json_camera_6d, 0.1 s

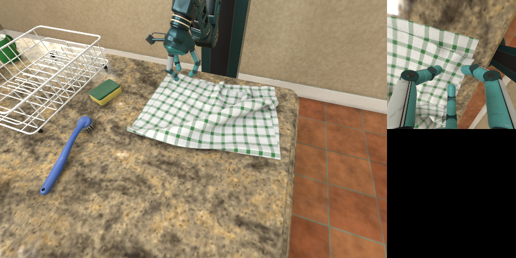R -41 -200 720, 4 61 79, 60 -64 47, 46, tips 0 -31 153, 27 16 152, -27 16 153. Camera 498, -4 -61 -79
{"arm": {"position": [-0.041, -0.200, 0.720], "rotation": [-0.797, -0.457, 0.394, 0.602, -0.645, 0.470], "gripper": 0.046, "thumb": [0.000, -0.031, 0.153], "index": [0.027, 0.016, 0.152], "middle": [-0.027, 0.016, 0.153]}}

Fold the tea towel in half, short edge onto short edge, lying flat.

{"arm": {"position": [-0.041, -0.200, 0.722], "rotation": [-0.797, -0.457, 0.394, 0.602, -0.645, 0.470], "gripper": 0.046, "thumb": [0.000, -0.031, 0.153], "index": [0.028, 0.015, 0.152], "middle": [-0.027, 0.016, 0.153]}}
